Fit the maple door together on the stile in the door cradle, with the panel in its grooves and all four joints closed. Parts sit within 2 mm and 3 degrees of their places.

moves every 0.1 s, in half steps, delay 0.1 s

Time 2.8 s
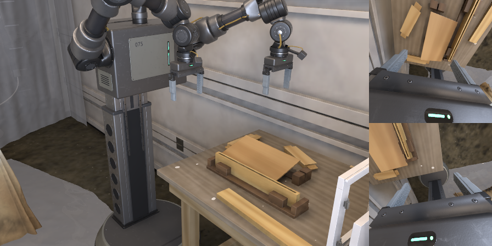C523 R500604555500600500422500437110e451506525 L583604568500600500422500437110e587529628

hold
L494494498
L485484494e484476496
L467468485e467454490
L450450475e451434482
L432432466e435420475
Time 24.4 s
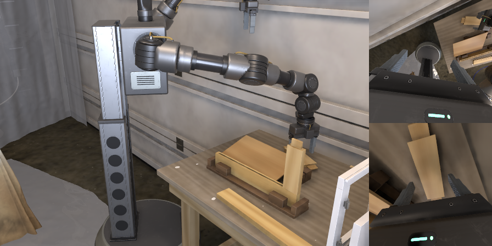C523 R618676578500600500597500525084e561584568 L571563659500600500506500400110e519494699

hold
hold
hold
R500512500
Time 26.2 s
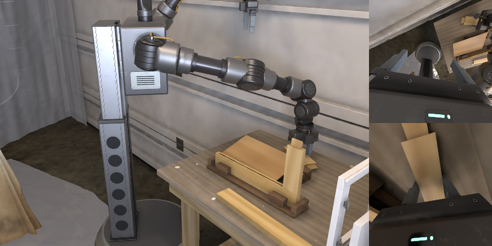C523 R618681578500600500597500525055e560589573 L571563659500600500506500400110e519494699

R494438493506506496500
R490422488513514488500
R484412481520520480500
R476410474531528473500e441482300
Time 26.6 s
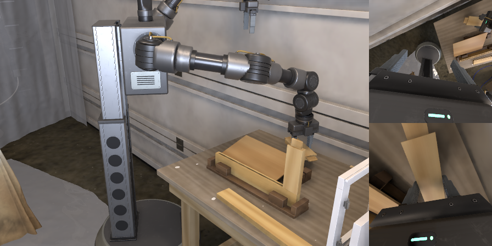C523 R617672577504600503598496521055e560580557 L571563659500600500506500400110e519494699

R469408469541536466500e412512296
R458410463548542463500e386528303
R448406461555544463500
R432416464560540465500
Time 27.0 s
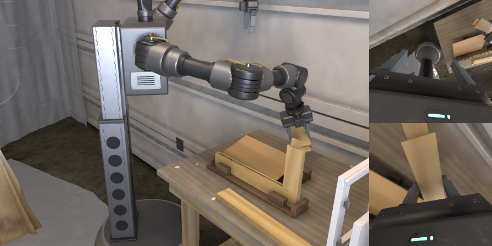C523 R610652570532591526595469490055e545579518 L571563659500600500506500400110e519494699

R420420468566538467500
R404432470567534470500
R393440477568530472500
R380452483567526474500
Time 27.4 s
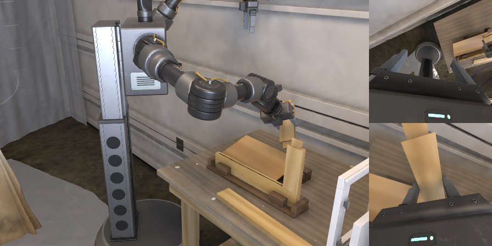C523 R594637564559565547579463452055e514583490 L571563659500600500506500400110e519494699

R372464488566520478500
R369476491561516480500
R367488495558512483500
R367500497553510484500
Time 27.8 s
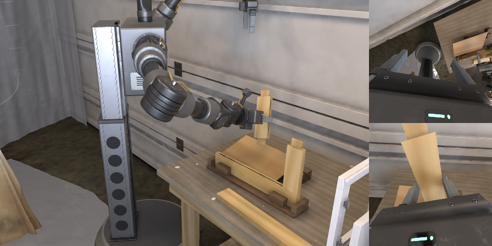C523 R570630562574533559567478429055e484579478 L571562659500600500506500400110e519494699

R368510499546506485500
R379518499539504487500
R393526500531502490500
R418534501522500491500
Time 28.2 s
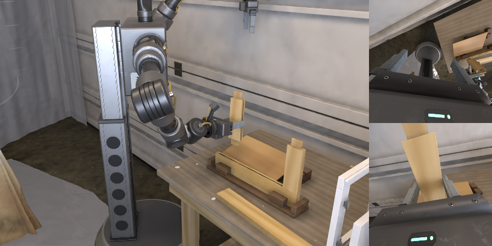C523 R545632562578508562563495422055e477580478 L571563659500600500506500400110e519494699

R445536503515498495500
R469532503510496497500e508536507
R487524501
R496514500
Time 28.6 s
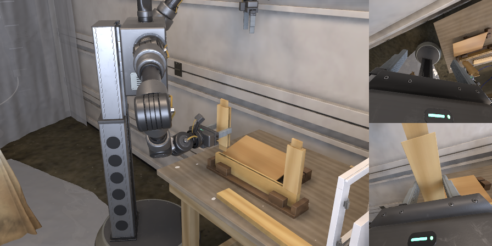C523 R535638562577500564564500423055e477588479 L571563659500600500506500400110e519494699

R497508501
hold
hold
hold
R500504500
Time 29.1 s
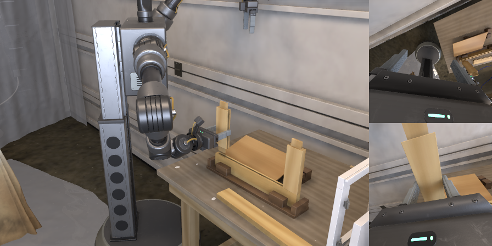C523 R535639562577500564564500423055e477590479 L571563659500600500506500400110e519495699

R500508500
R500510500500502500500
R500508500500504500500
R500504500500504500500
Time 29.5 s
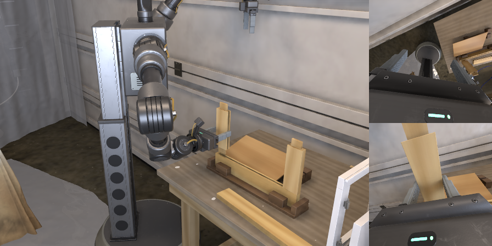C523 R535641562577500564564500423055e478591480 L571563659500600500506500400110e519495699

hold
hold
R499500502
R499504502
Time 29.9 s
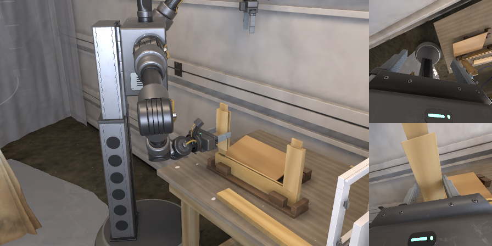C523 R535641562578500562562500422055e478592480 L571563659500600500506500400110e519495699

R498508499
R498512499
R500512500
R499512502
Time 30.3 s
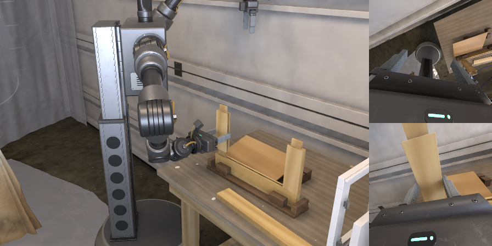C523 R535643562578500562562500422055e478594480 L571563659500600500506500400110e519495699

R500510500
R500510500
R500510500
R499512502
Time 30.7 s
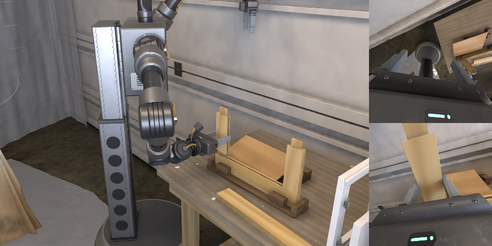C523 R535645562578500562562500422055e478596481 L571563659500600500506500400110e519495699

R499512502
R499510502
R500510500
R500510500
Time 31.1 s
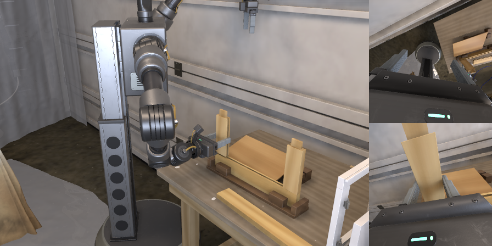C523 R535647562578500562562500422055e479598481 L571563659500600500506500400110e519495699

R500510500
hold
R500506500
hold
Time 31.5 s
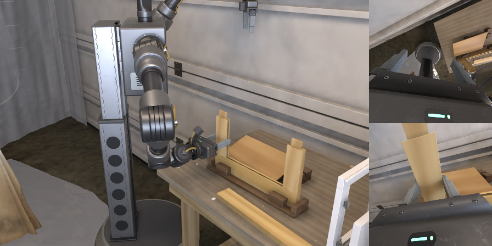C523 R535648562578500562562500422055e479599482 L571563659500600500506500400110e519494699

R500500500500500500500
hold
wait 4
R500500500499500502524
hold
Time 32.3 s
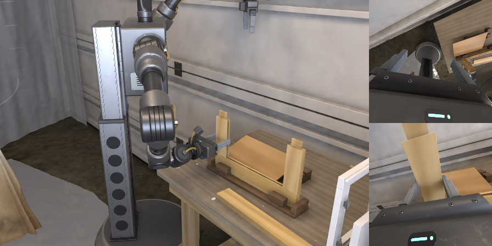C523 R535648562578500562562500422055e479599482 L571563659500600500506500400110e519495699

hold
hold
hold
hold
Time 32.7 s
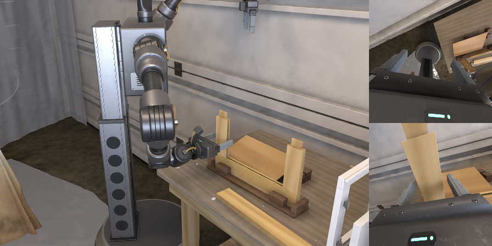C523 R535649562578500562562500422079e479598482 L571563659500600500506500400110e519495699

hold
hold
hold
R495500496
R486500491
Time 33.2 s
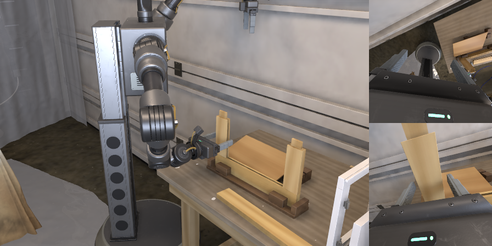C523 R535648562578500562562500422079e479598482 L571563659500600500506500400110e519495699

R475500482
R465500474
R460500470
R463500469
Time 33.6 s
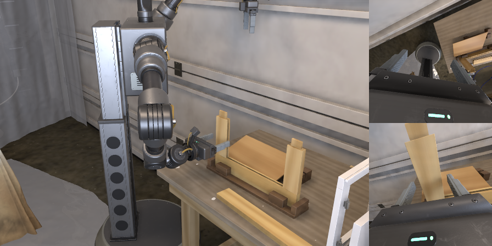C523 R531648558578500562562500422079e477596481 L571563659500600500506500400110e519495699

R471500476
R478500483
hold
hold
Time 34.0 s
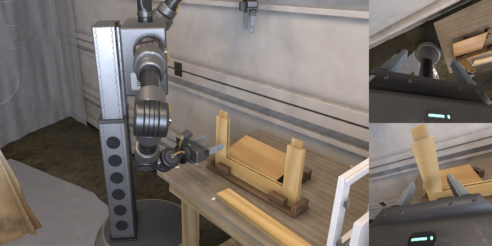C523 R525648554578501562562500422079e474594480 L571563659500600500506500400110e519495699

hold
hold
B500500494
B500500484
R498500499 B500500471
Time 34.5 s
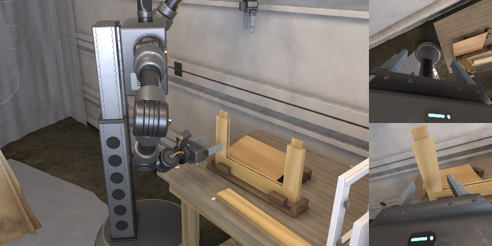C523 R524648553578500562562500422079e474594480 L571563659500600500506500400110e519495699

L500500496 B500500459
R497502497 B500500448
B500500439
R498500499 B500500431
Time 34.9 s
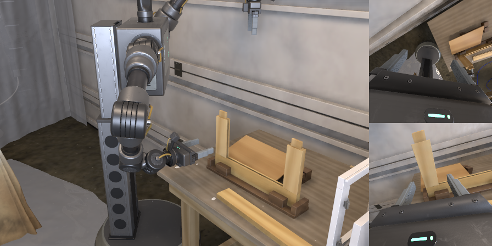C523 R515649545585500553553500415079e457594478 L573563645500600500495500400110e525495690

B500500425
L498498499 B500500420
R498500499500502500500 B500500419
B500500416
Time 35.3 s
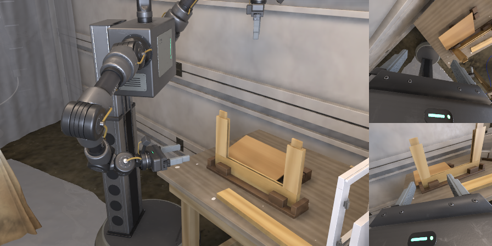C523 R494649533594500535535500406079e424594479 L572563618500600500474500403110e535495673

L500500500 B500500417
B500500422
B500500426
B500500432
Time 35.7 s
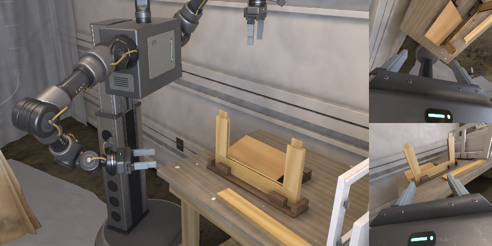C523 R469649524599500511511500401079e388594488 L565562589500600500452500412110e541495651

L501500503 B500500440
B500500451
R502498501 L501500503 B500500462
L503500503 B500500473
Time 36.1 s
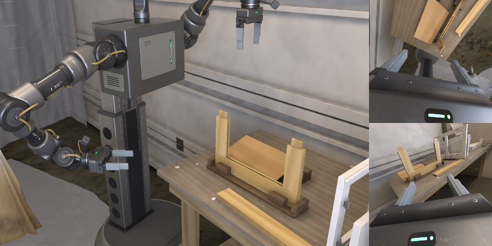C523 R449649522600500493493500400079e364594501 L555562569500600500438500422110e542495634

R504498501 L503500503 B500500485
R504500501498498499500 L503500503
hold
hold
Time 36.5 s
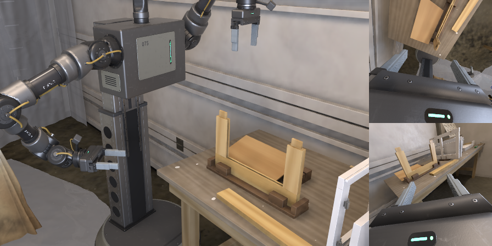C523 R444648522599500488488500401079e357594505 L551563564500600500434500425110e542495629

hold
hold
L506512500499500502460
L517530500498502506460
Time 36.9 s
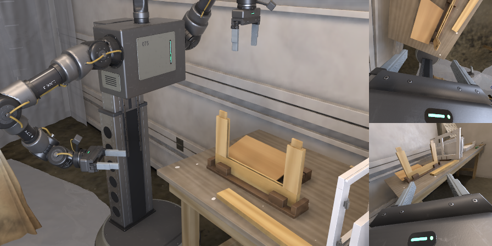C523 R444649522599500489489500401079e357594505 L552563564500600500434500425110e542495629

L533556497496504511460
L546578496494506517460
L557602496492508521460
L563616496491510524460
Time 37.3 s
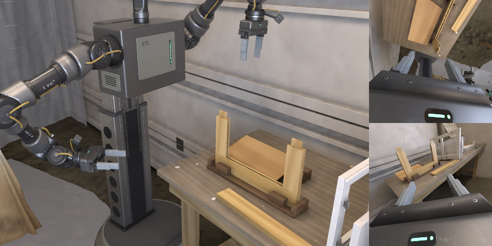C523 R444649522599500489489500401079e357594505 L558574563492600497432492427070e553501630

L565622499488510525469
L564622501488510525500
L562622504488510525500
L564624507488510527500
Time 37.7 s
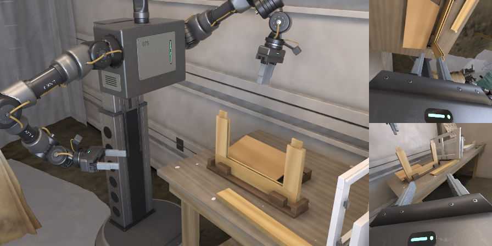C523 R444649522599500489489500401079e357594505 L571598563474596492430475433032e572519632

L561622508485508529500
L560624510483508528500
L558624516483510528500
L555622519482510530500
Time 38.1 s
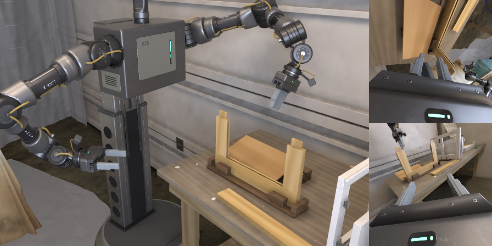C523 R444649522599500489489500401079e357594505 L583623565455588485432456441032e584540633

L552620522482510532500
L550620527480510531500
L540614526481508527500e495628479
L526602523485506524500e486628480
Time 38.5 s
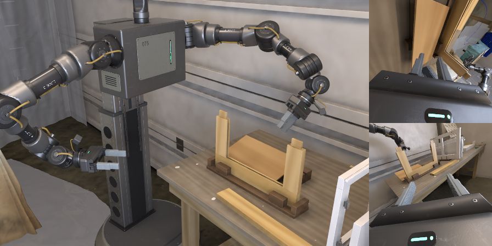C523 R444649522599500489489500401079e357594505 L593646570437574479440435452032e587564630

L505582515488506519500
L492564505491504512500
L486538497
L485522494497500501500
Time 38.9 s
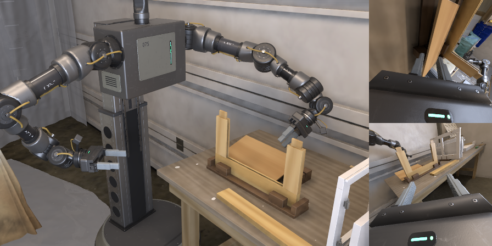C523 R444649522599500489489500401079e357594505 L594661572428565476446426459032e584585626

L491508496
hold
hold
hold
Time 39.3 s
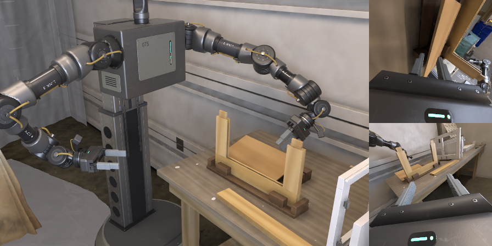C523 R444649522599500489489500401079e357594505 L592664572428565476447425460032e583588626

hold
L493506497
L485512494
L474522490
L470526489
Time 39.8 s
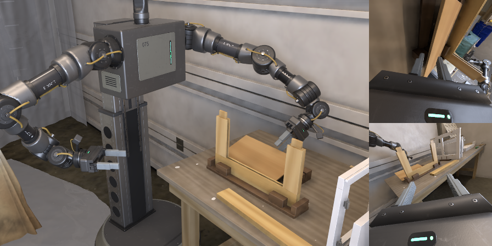C523 R444649522599500489489500401079e357594505 L591665571428565476447425460032e583588626

L471526491
L479518492
L488502493
L488484491
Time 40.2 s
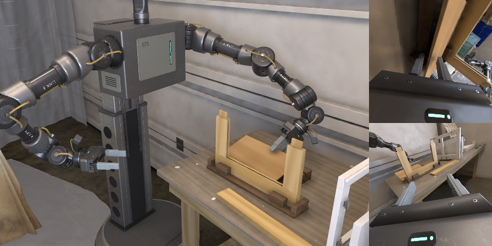C523 R444649522599500489489500401079e357594505 L586670569428565476447425460032e582590626

L486462486
L477450483
L472444479
L470448478502500501468
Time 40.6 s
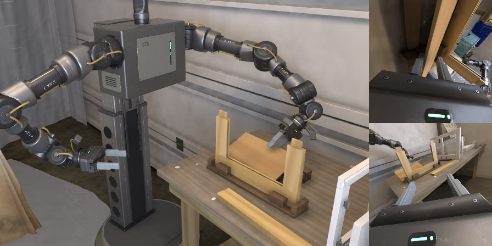C523 R444649522599500489489500401079e357594505 L583664567428565476447425460032e584584627

L473460481
L482472487
L489486494
hold
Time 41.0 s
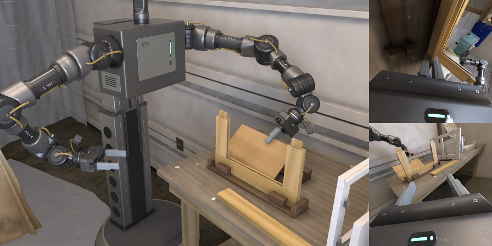C523 R444649522599500489489500401079e357594505 L578655563428565476447426460006e586578628

hold
L498500499499498502500
hold
hold
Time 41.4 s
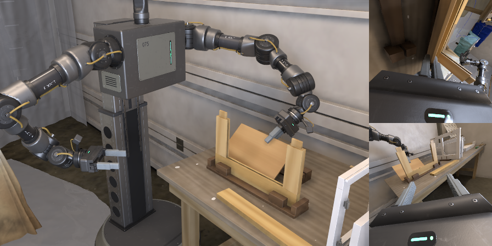C523 R444649522599500489489500401079e357594505 L577655563428565476446426460006e586577629

hold
L499490497
L500476500
L503454503499500502500
L506436507496504499500
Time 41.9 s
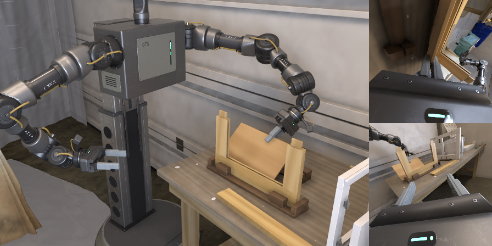C523 R444649522599500489489500401079e357594505 L578653563428565476446426460006e586576629

L504420501488510491500
L496410494480520484500e510420523
L486410482469532475500e502412518
L479412475463542469500
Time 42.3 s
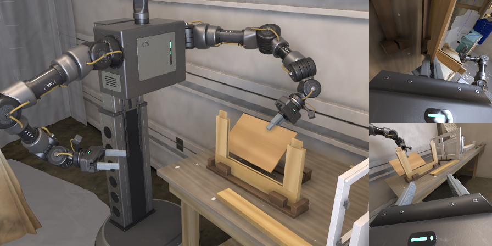C523 R444649522599500489489500401079e357594505 L578639563430567476440427469006e589565633

L473416469457550462500
L473420469455554460500
L473426469457556460500
L473428469460558459500
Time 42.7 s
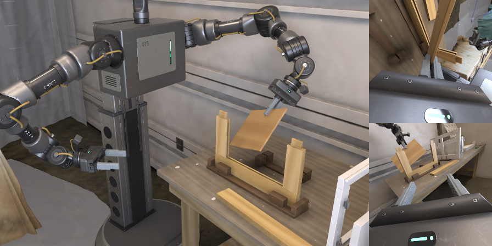C523 R444649522599500489489500401079e357594505 L573623557441577477420441510006e586547634

L475432469462560458500
L477434470466562459500
L479438471469566458500
L478442473472566460500e452440475
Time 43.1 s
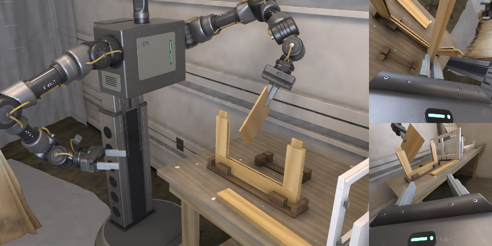C523 R444649522599500489489500401079e357594505 L569609551455586477421474556006e579531631

L478444473473568458500e449444476
L478444474477568459500e449450476
L479446475481570459500e442448474
L479448475485570460500e440454473
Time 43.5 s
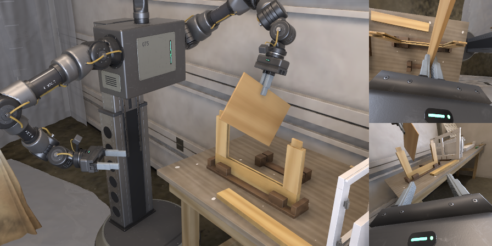C523 R444649522599500489489500401079e357594505 L564599546470593478453506588006e568519626

L481450476487572461500e436456472
L483452477491572460500e436462472
L483452477493574461500e433466468
L481454476498574461500e430468469
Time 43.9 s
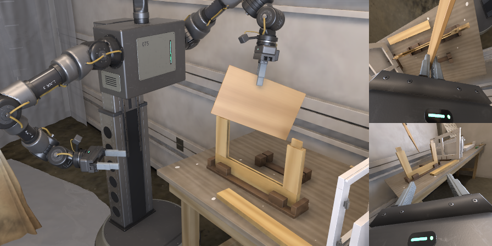C523 R444649522599500489489500401079e357594505 L561589541486597481504520598006e556511621

L482456478500574461500e428474471
L482458478503572463500e436480472
L487470482504564467500e450492475
L490482486504554474500e467496479
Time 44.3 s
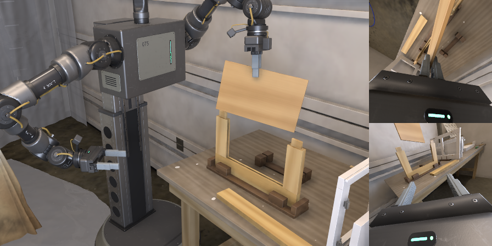C523 R444649522599500489489500401079e357594505 L557580536503598483555512583006e543505615

L497500492502538484500e487504489
L500508496501524492500e502506494
L502514501500512496500
L501514503
